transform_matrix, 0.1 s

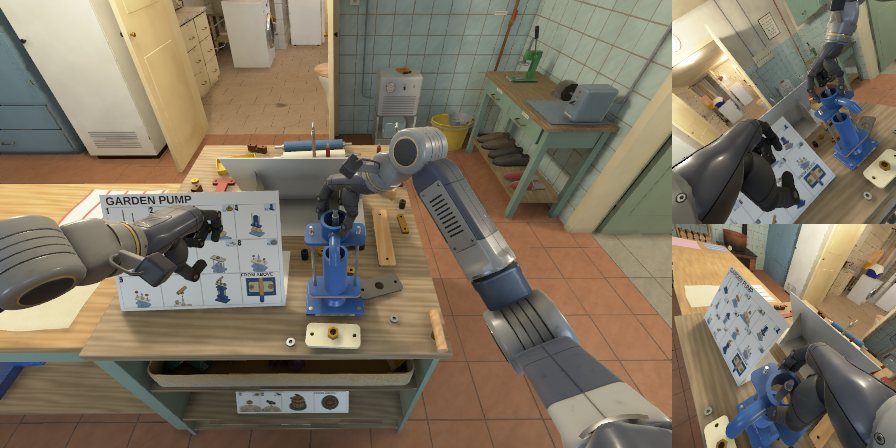R 585 8 285, -18 26 -95, 81 58 0, 49, tips 14 13 124, 23 75 125, 5 78 126, -10 43 56, -22 42 51. L 459 207 330, 25 -18 -95, -92 26 -29, 20, tips 17 -23 106, 17 -72 108, 6 -43 74, -10 -40 66, -21 -39 60. Base. Head 0 43. Camera 118 1 717, 73 0 -68, 0 -100 0
right matrix: -0.552 0.814 -0.183 0.585 0.771 0.581 0.259 0.008 0.317 0.002 -0.948 0.285; gripper: 0.049; thumb: 0.014 0.013 0.124; index: 0.023 0.075 0.125; middle: 0.005 0.078 0.126; ring: -0.010 0.043 0.056; little: -0.022 0.042 0.051
left matrix: -0.300 -0.920 0.253 0.459 -0.949 0.259 -0.180 0.207 0.100 -0.294 -0.950 0.330; gripper: 0.020; thumb: 0.017 -0.023 0.106; index: 0.017 -0.072 0.108; middle: 0.006 -0.043 0.074; ring: -0.010 -0.040 0.066; little: -0.021 -0.039 0.060
base: 0.000 0.000 0.000
head: 0.001 0.750

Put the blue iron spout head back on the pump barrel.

right matrix: -0.546 0.817 -0.186 0.584 0.775 0.577 0.258 0.008 0.318 -0.003 -0.948 0.286; gripper: 0.034; thumb: 0.021 0.062 0.105; index: 0.021 0.050 0.118; middle: 0.006 0.052 0.116; little: -0.021 0.041 0.051
left matrix: -0.299 -0.920 0.254 0.459 -0.949 0.259 -0.180 0.207 0.100 -0.295 -0.950 0.330; thumb: 0.017 -0.022 0.106; index: 0.017 -0.071 0.108
